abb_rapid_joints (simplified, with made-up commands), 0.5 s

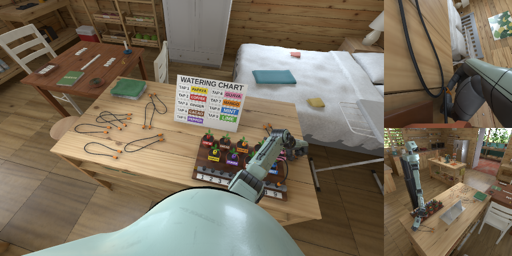R joints 28 35 55 -42 -58 15, 639 -459 823, -33 -44 -83, 75 -66 6, 3, tips 22 39 128, 24 69 131, 8 53 85, -13 48 76. Torso joints 655. Base. Camera 102 18 1628, 59 15 -79, 25 -97 0
MoveAbsJ [28.5,34.9,54.7,-42.2,-58.3,15.1], v10, fine, tool0;
g_MoveTo 2.6;
Set_thumb [22.4,39.5,128.5];
Set_index [24.4,69.4,130.8];
Set_middle [7.8,53.0,85.1];
Set_ring [-13.3,48.4,75.8];
Set_torso [655.0];
Set_base [0.0,0.0,0.0];

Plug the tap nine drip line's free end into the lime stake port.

MoveAbsJ [28.5,34.8,55.8,-41.9,-59.0,14.4], v10, fine, tool0;
g_MoveTo 0.0;
Set_thumb [23.4,49.5,124.5];
Set_index [26.5,58.4,125.8];
Set_middle [7.8,53.1,78.3];
Set_ring [-13.3,49.5,70.0];
